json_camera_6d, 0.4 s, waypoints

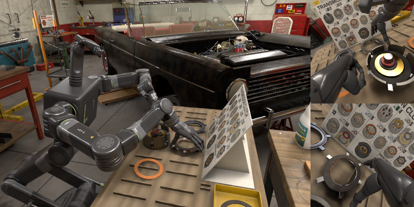R 138 196 1026, 3 92 40, 98 4 -17, 96, tips 15 -22 118, 21 112 121, 4 117 119, -13 115 117, -28 111 97. L 32 118 1200, -6 99 11, -96 -9 27, 0, tips 17 -40 106, 19 -50 107, 7 -44 68, -10 -41 60, -21 -41 55. Base. Camera 642, -3 -92 -40
{"right": {"position": [0.138, 0.196, 1.026], "rotation": [0.174, -0.396, 0.902, 0.984, 0.041, -0.171], "gripper": 0.096, "thumb": [0.015, -0.022, 0.118], "index": [0.021, 0.112, 0.121], "middle": [0.004, 0.117, 0.119], "ring": [-0.013, 0.115, 0.117], "little": [-0.028, 0.111, 0.097]}, "left": {"position": [0.032, 0.118, 1.200], "rotation": [-0.280, 0.091, -0.956, -0.958, -0.086, 0.273], "gripper": 0.000, "thumb": [0.017, -0.040, 0.106], "index": [0.019, -0.050, 0.107], "middle": [0.007, -0.044, 0.068], "ring": [-0.010, -0.041, 0.060], "little": [-0.021, -0.041, 0.055]}, "base": [0.000, 0.000, 0.000]}

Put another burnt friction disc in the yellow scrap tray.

{"right": {"position": [0.145, 0.184, 1.053], "rotation": [0.178, -0.395, 0.901, 0.984, 0.044, -0.175], "gripper": 0.096, "thumb": [0.014, -0.026, 0.115], "index": [0.022, 0.122, 0.116], "middle": [0.004, 0.119, 0.118], "ring": [-0.013, 0.120, 0.113], "little": [-0.028, 0.116, 0.093]}, "left": {"position": [0.032, 0.118, 1.200], "rotation": [-0.283, 0.089, -0.955, -0.958, -0.086, 0.275], "gripper": 0.000, "thumb": [0.018, -0.042, 0.105], "index": [0.019, -0.049, 0.106], "middle": [0.007, -0.044, 0.069], "ring": [-0.010, -0.041, 0.061], "little": [-0.021, -0.040, 0.055]}, "base": [0.000, 0.000, 0.000]}
